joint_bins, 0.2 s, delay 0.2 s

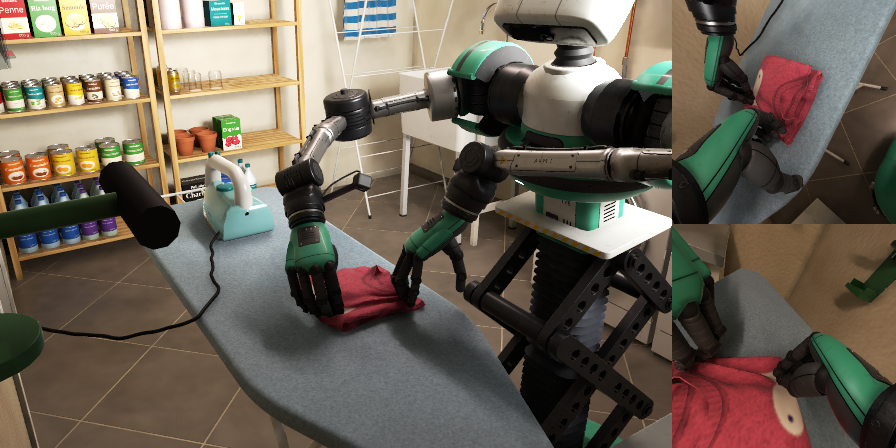R joints 87 31 -89 80 107 -43 -18, 560 26 903, -11 23 -97, 50 85 14, 0, tips 14 46 123, 23 50 126, 4 48 125, -12 47 122, -28 49 109. L joints 109 48 -107 130 65 -66 58, 402 74 911, -12 16 -98, -86 48 18, 68, tips 15 -5 125, 21 -88 125, 4 -88 126, -12 -89 122, -27 -87 110. Torso joints 238. Base. Camera 963 750 1388, -45 -80 -38, -87 50 -2

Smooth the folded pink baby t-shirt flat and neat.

131 129 130 130 128 125 131 0 128 128 128 128 128 128 128 128 128 128 128 128 128 128 128 131 129 132 129 134 125 126 178 128 128 128 129 128 128 128 128 128 128 128 128 128 128 128 128 128 128 128
